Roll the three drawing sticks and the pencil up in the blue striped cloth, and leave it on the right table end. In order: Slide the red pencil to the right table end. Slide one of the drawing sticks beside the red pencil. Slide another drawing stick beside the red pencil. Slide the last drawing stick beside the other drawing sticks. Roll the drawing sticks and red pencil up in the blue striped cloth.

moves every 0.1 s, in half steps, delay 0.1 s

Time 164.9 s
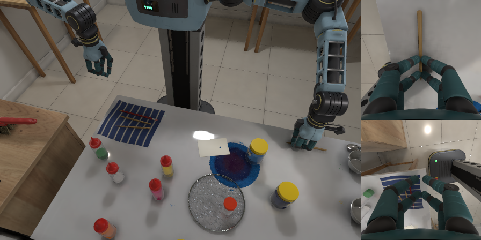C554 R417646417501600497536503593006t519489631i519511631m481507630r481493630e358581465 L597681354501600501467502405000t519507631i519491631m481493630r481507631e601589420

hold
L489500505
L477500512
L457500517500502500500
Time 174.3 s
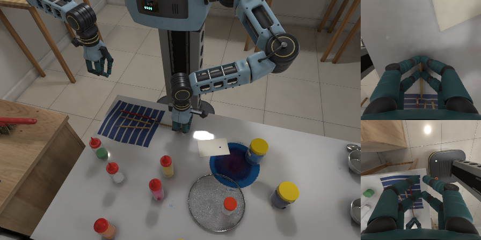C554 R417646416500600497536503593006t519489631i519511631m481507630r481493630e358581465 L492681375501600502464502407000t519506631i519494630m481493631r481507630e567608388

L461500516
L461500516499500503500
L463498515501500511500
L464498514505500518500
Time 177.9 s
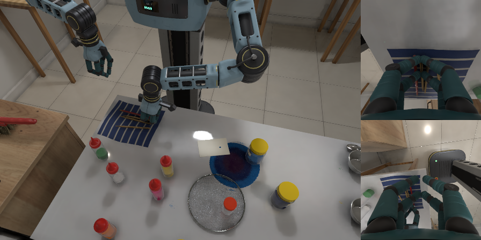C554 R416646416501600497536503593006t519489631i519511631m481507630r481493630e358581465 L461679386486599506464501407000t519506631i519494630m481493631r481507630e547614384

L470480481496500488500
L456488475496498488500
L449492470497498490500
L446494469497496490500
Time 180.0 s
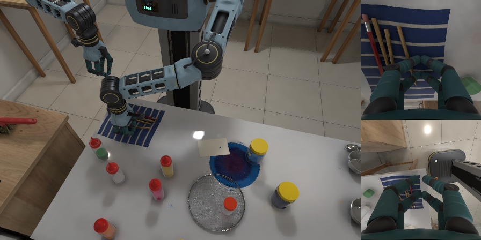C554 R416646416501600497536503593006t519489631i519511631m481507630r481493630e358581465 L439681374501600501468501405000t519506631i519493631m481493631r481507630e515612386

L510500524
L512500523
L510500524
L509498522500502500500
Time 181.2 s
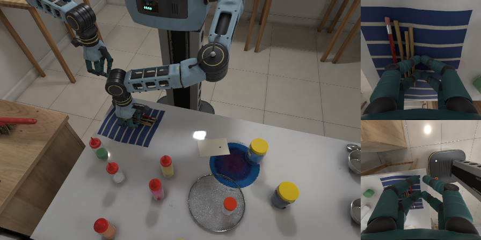C554 R416646416501600497536503593006t519489631i519511631m481507630r481493630e358581465 L442681382501600501466501406000t519506631i519493631m481493631r481507630e519613385

hold
hold
hold
hold
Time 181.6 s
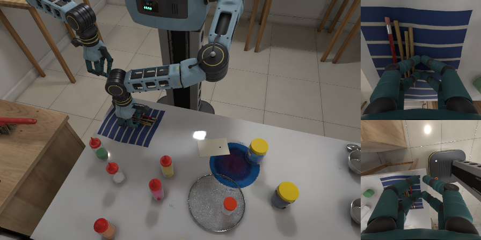C554 R416646416501600497536503593006t519489631i519511631m481507630r481493630e358581465 L442681382501600501466501406000t519506631i519493631m481493631r481507630e519613385

hold
R508506498t500494500i500507500m500510501r500490501 L503490501
R516516492500498500500 L505480502t500502500i500499500m500498500r500502500
R526528485 L511470503500498500500t500508500i500493500m500493500r500507500
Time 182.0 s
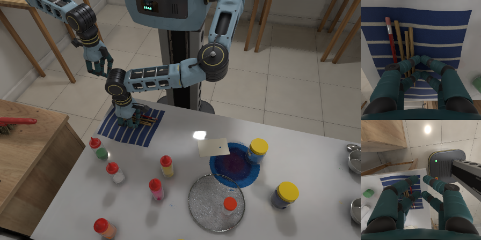C554 R417647416501600497536503593011t519486631i519513631m481511631r481489631e358581464 L442680382501600501466501406000t519506631i519493631m481493631r481507630e519613385

R534538478500496500500 L515466508t500511500i500490500m500490500r500510500
R537544476 L525472519m500491500
R542548476500496500500 L535482529500498500500
R540548477498496501500 L542490534
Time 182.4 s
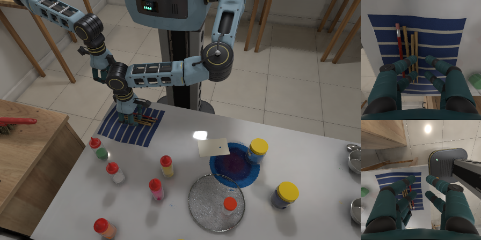C554 R422654412501600498534502594019t519483631i519518631m481517631r481483631e361582456 L445676383501600501467501406017t519517631i519484631m481485631r481516630e522611384

R539548475498496501500 L544492538
R538548474498496501500 L544494538
R536550475 L542496539
R534552478499496498500e531520455 L544496538
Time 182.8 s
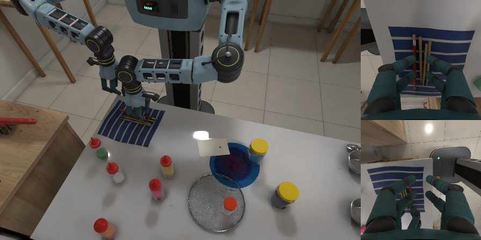C554 R428662408500600498532502595019t519483631i519518631m481517631r481483631e365586446 L452674389500600500468500405019t519518631i519483631m481483631r481518630e529611383

R531552482 L541498537
R528554484 L537508537
R522554486 L531520534
R518548491 L520526526502500499500
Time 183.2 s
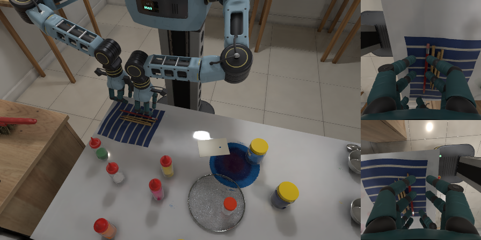C554 R433671404501600498531502595019t519483631i519518631m481517631r481483631e370590439 L459675395500600501468501405019t519518631i519483631m481483631r481518630e535612382

R512538494 L512526519
R509524495 L506518512
hold
L502502504
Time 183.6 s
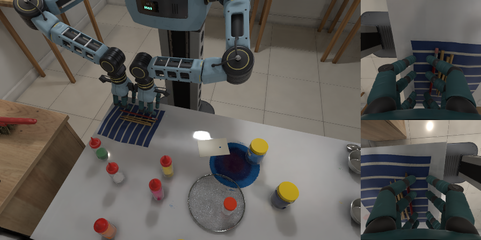C554 R435677403501600498530502595019t519483631i519518631m481517631r481483631e373593436 L461679398501600501468502405019t519518631i519483631m481483631r481518630e537614383

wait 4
R501498502
hold
hold
R501504502 L501504502
R503510501 L503510501
R503512501 L503512501
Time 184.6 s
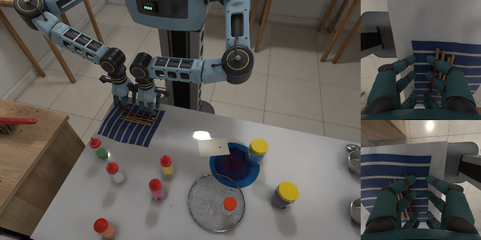C554 R435678403501600497531502595019t519483631i519518631m481517631r481483631e373594436 L461679398501600501468502405019t519518631i519483631m481483631r481518630e537614383

R501512502 L500510500
R501508502 L500508500
R501506502 L500506500
hold
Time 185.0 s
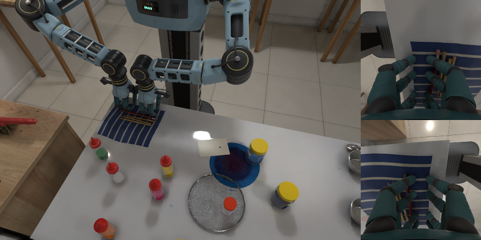C554 R435680403501600497531502595019t519483631i519518631m481517631r481483631e374595436 L461681398501600502468502405019t519518631i519483631m481483631r481518630e537615384

R501502502
Rr500499500
hold
hold
Rt500505500i500495500m500495500r500505500 Lt500496500i500505500m500504500r500496500
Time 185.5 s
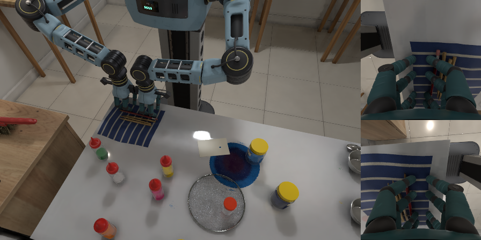C554 R435680403501600497531502595019t519483631i519518631m481517631r481483631e374595436 L461681398501600501468502405019t519518631i519483631m481483631r481518630e537615384

hold
Ri500495500m500495500r500505500 Lt500496500
Rt500505500i500495500m500495500r500505500 Lt500496500i500505500m500504500r500496500
Rt500505500i500495500m500495500r500505500 Lt500496500i500505500m500504500
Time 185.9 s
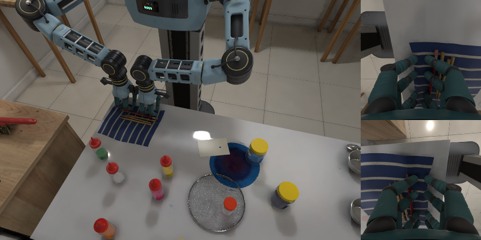C554 R435680403501600497531502595011t519487631i519514631m481513631r481487631e374595435 L461681398501600501468502405011t519514631i519487631m481486631r481514630e537615384

Ri500495500m500495500r500505500 Lt500496500m500504500r500496500
Rt500505500i500494500m500495500r500505500 Lt500496500i500505500m500504500
Rt500505500i500494500m500494500r500506500 Lt500496500i500505500m500504500r500496500
Rt500505500i500494500m500494500r500507500 Lt500496500i500505500m500504500
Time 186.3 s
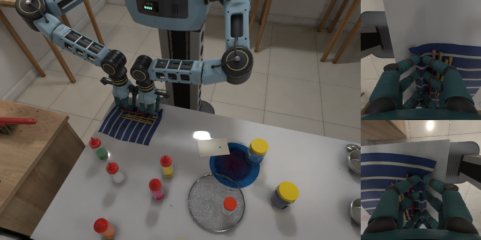C554 R435680402501600497530502595000t519493631i519509632m481509632r481491632e374595435 L461681398501600501468502405000t519509631i519492631m481491631r481510630e537615384

Rt500506500i500493500m500494500r500506500 Lt500496500i500505500m500504500r500496500
Rt500506499i500493499m500493499r500507499 L501502502t500495500i500506499m500504500r500496500
Rt500505498i500492497m500493497r500508497 Lt500494500i500507499m500505500
Rt500509496i500486494m500487494r500514494 Lt500499499m500506500r500495500
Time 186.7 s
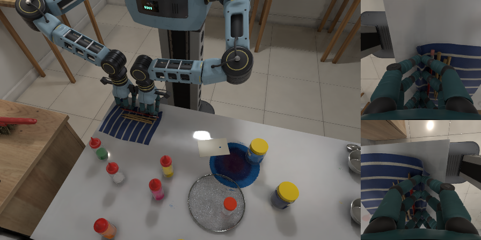C554 R435680403501600497531503595000t519495633i519507633m481506633r481493633e374595435 L461681398501600501468502405000t519508632i519494632m481493631r481509631e537615384

Rt500512494i500482491m500483491r500518491 Lm500501499r500494499
Lr500493499
Lt500493498i500507497m500507497r500493497
Rm500484492 Lt500489497i500511494m500513495r500490495
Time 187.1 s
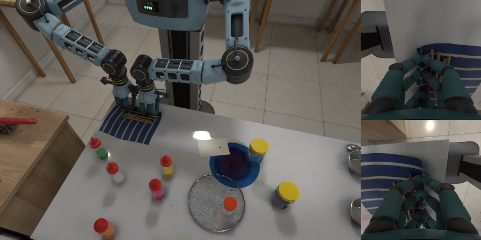C554 R435680403501600497531502595000t519496632i519507633m481505632r481494633e374595435 L461681398501600501468501405000t519509632i519496633m481492632r481508632e537615384

Lt500487495i500515492m500518492r500486493
Lr500486493
hold
hold
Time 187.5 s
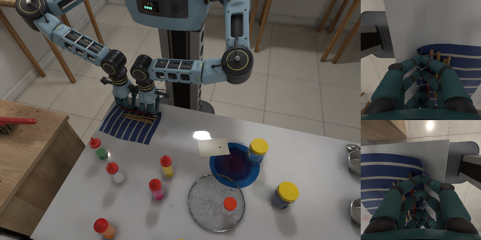C554 R435680403501600497531502595000t519496632i519507633m481505632r481494633e374595435 L461681398501600501467502405000t519506632i519495632m481492632r481508632e537615384

hold
hold
hold
R498500501 L502498499
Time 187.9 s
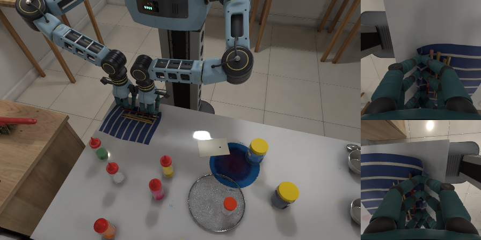C554 R435680403501600497531502595000t519496632i519507633m481505632r481494633e374595435 L461681398501600502467502405000t519506632i519495632m481492632r481508632e537615384

R500496500 L502494499
R499490498 L501486497
R499482498 L499480498
R500478496502500499500 L498478496502500499500
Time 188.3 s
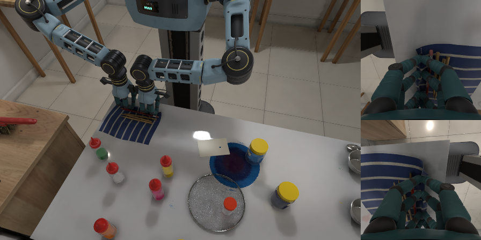C554 R435679402501600497531502595000t519496632i519507633m481505632r481494633e374595436 L461680397501600502468502405000t519506632i519495632m481492632r481508632e537615384

R500478491504500500500 L498478492504500500500
R497482486508500498500 L495480487508500498500
R495486482508500498500 L494484485508500498500
R496488484508500498500 L494486485508500498500
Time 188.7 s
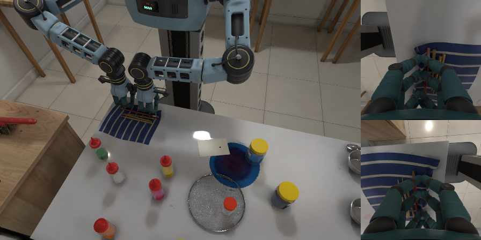C554 R435676401501600500531500595000t519496632i519507633m481505632r481494633e374593435 L460677396501600504468504406000t519506632i519495632m481492632r481508632e537613383

R498490487506500499500t500500499i500497498m500499499r500502499 L497490490506500499500
L499494494
R499496498502500499500i500497498 L501496497502500499500
R500498500t500504498i500494497m500494497r500506497
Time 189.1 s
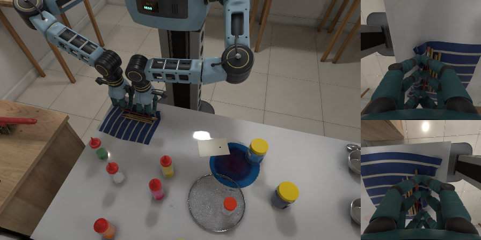C554 R434674398502600504531496595000t519494632i519507633m481507632r481494633e374593435 L459675394502600508468508406000t519506632i519495632m481492632r481508632e536613383

Rt500506498i500491496m500491496r500509496
Rt500506497i500490495m500490495r500509495
L501500502
Ri500491496m500491496
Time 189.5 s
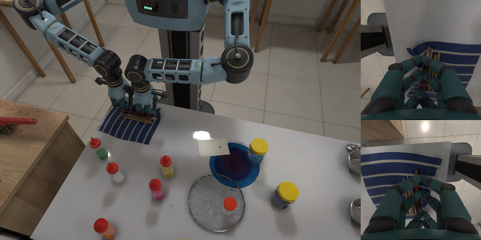C554 R434674398503600504531495595000t519495631i519507632m481506632r481494632e374593435 L459675394503600508468509406000t519506632i519495632m481492632r481508632e536613383

Rt500507497i500488495m500488495r500512495
Rt500509497i500486494m500487494r500514494
Rr500513494
Rt500506497i500489495m500490495r500510495
Rt500504498i500493497m500494497r500506497
hold
Rt500506498i500490496m500491496r500510496
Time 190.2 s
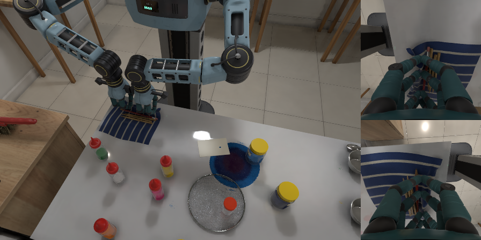C554 R434674398503600504531495595000t519495631i519507632m481506631r481494632e374593435 L459675394503600508468509406000t519506632i519495632m481492632r481508632e536613383

Rt500506497i500489495m500490495r500510495
Rm500490495
Ri500490495m500491496r500509496
Rt500507497i500488494m500489495r500511495
Ri500487494m500488495r500512495
Rr500512494
hold
Ri500489495m500489495r500511495
Rt500507497
hold
Rm500490495
hold
hold
Rm500489495
Ri500488495
hold
hold
Ri500489495m500490495
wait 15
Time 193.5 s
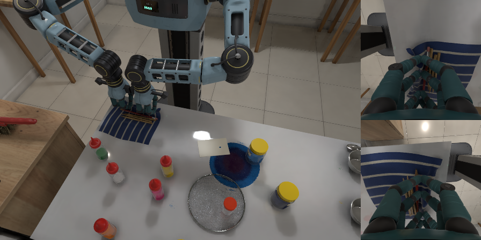C554 R434674398503600504531495595000t519495631i519506632m481506631r481494632e374593435 L459675394503600508468509406000t519506632i519495632m481492632r481508632e536613383

hold
hold
hold
hold
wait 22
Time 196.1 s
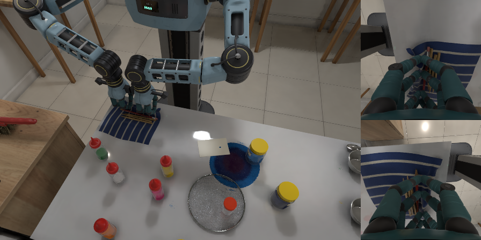C554 R434674398503600504531495595000t519495631i519506632m481506631r481494632e374593435 L459675394503600508468509406000t519506632i519495632m481492632r481508632e536613383

hold
R503498505498500501500 L501498497502500499500
R504498512496500502500 L498498492504500498500
R506496520495500503500 L496496484506500499500
R508494525494500501500 L494496480508500498500
R509494527492500502500 L494498476510500497500
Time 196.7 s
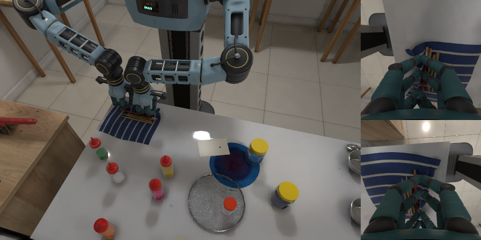C554 R434674400502600502531497595000t519495631i519506632m481506631r481494632e374592435 L459675393503599510468511406000t519506632i519495632m481492632r481508632e535612383

R510496529492500502500 L494498476512500496500
R509500527e498494501 L493502474512500496500
R507502528496500502500 L492504475513500498500
R507504528 L493508474513500498500
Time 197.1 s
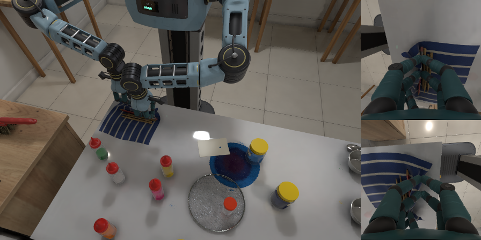C554 R436673404501600498531502595000t519495631i519506632m481506631r481494632e373592436 L458675389506598517468518407000t519506632i519495632m481492632r481508632e533612383

R507506528 L493508474512500496500
R507506523 L495508478510500497500
R507504519 L496504484508500498500
L498502492
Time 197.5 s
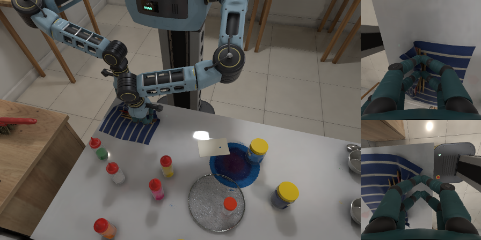C554 R437674408500600497531503595000t519495631i519506632m481506631r481494632e373592437 L457676384508597524468525409000t519506632i519495632m481492632r481508632e529612383

R504500507
L502500499
L500500500500500500500
hold
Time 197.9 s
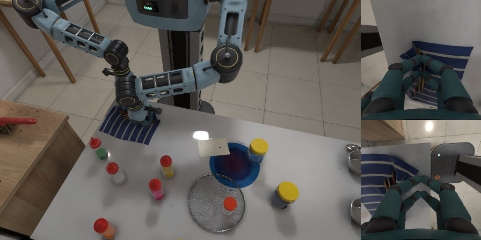C554 R437675409500600497531502595000t519495631i519506632m481506631r481494632e373593437 L456676383508596526469527409000t519506632i519495632m481492632r481508632e528612383

L501498502
hold
hold
hold
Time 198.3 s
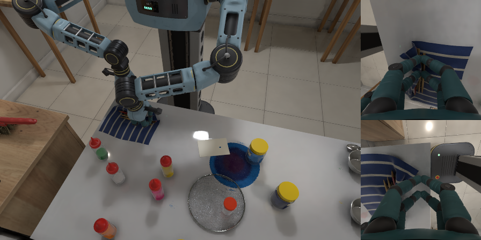C554 R437675409500600497531502595000t519495631i519506632m481506631r481494632e373593437 L456676383508596526469527409000t519506632i519495632m481492632r481508632e528612383

hold
hold
hold
hold
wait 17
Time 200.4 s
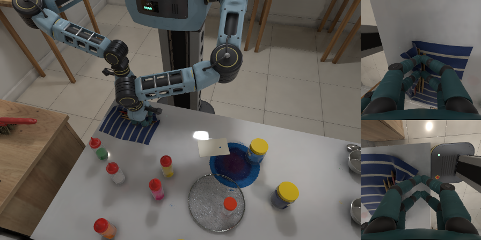C554 R437675409500600497531502595000t519495631i519506632m481506631r481494632e373593437 L456676383508596526469527409000t519506632i519495632m481492632r481508632e528612383

hold
hold
hold
hold
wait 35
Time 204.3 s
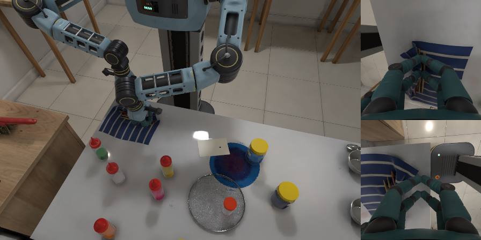C554 R437675409500600497531502595000t519495631i519506632m481506631r481494632e373593437 L456676383508596526469527409000t519506632i519495632m481492632r481508632e528612383

hold
hold
hold
hold
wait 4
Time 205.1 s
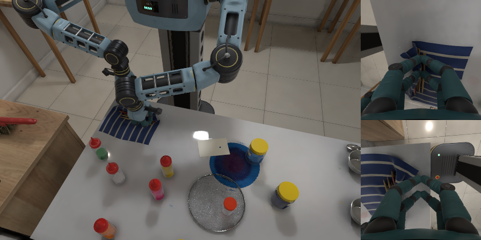C554 R437675409500600497531502595000t519495631i519506632m481506631r481494632e373593437 L456676383508596526469527409000t519506632i519495632m481492632r481508632e528612383

hold
hold
hold
hold
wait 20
